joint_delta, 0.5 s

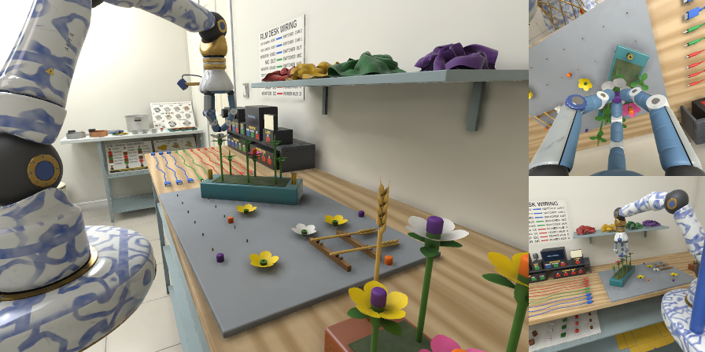R joints -51 23 -19 81 7 77 -7, 447 288 224, 0 -1 -100, 79 61 -1, 9, tips 0 -12 146, 11 6 146, -10 6 146. Torso joints 537. Base. Camera 222 -549 323, 38 88 -28, 92 -40 -3

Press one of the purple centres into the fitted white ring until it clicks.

R500502502517501481499491t500507497i491495495m510496495 B500500500
